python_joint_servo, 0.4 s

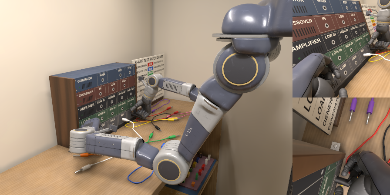R joints 18 42 -17 57 16 -73 107, 673 -248 856, 52 60 -61, 0 -71 -71, 12, tips 17 28 107, 17 66 108, 7 43 73, -10 40 66, -21 39 62. L joints 7 32 2 55 74 -67 -69, 611 67 887, 16 -63 -76, -61 54 -58, 11, tips 17 -28 107, 18 -66 108, 6 -43 74, -10 -40 66, -21 -39 59. Torso joints 614. Base. Camera 5 737 1311, 49 -83 -28, -86 -51 -1
right.servo_j([0.307, 0.733, -0.291, 0.992, 0.279, -1.275, 1.865])
right.gripper.move(0.012)
right.move_thumb(0.017, 0.028, 0.107)
right.move_index(0.017, 0.066, 0.108)
right.move_middle(0.007, 0.043, 0.073)
right.move_ring(-0.010, 0.040, 0.066)
right.move_little(-0.021, 0.039, 0.062)
left.servo_j([0.116, 0.558, 0.029, 0.964, 1.298, -1.176, -1.201])
left.gripper.move(0.011)
left.move_thumb(0.017, -0.028, 0.107)
left.move_index(0.018, -0.066, 0.108)
left.move_middle(0.006, -0.043, 0.074)
left.move_ring(-0.010, -0.040, 0.066)
left.move_little(-0.021, -0.039, 0.059)
torso.move(0.614)
base.move(0.000, 0.000, 0.000)

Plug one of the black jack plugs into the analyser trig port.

right.servo_j([0.412, 0.660, -0.293, 1.208, 0.348, -1.429, 1.801])
right.move_middle(0.006, 0.044, 0.075)
left.servo_j([0.116, 0.556, 0.029, 0.968, 1.298, -1.177, -1.200])
left.move_index(0.017, -0.066, 0.108)
